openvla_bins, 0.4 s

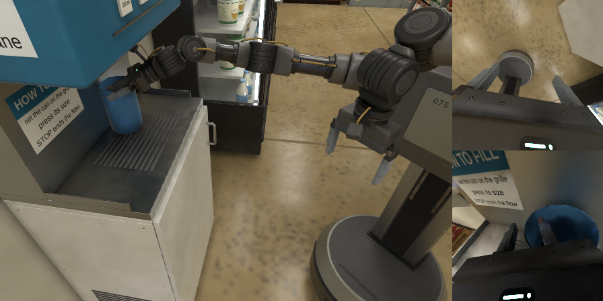R -358 -180 890, -88 47 4, -30 -62 72, 44. L 279 27 627, 1 76 65, -58 -53 62, 110. Camera 1452, -1 -76 -65

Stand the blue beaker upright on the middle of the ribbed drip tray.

128 128 128 128 128 128 1 128 128 128 128 128 128 255
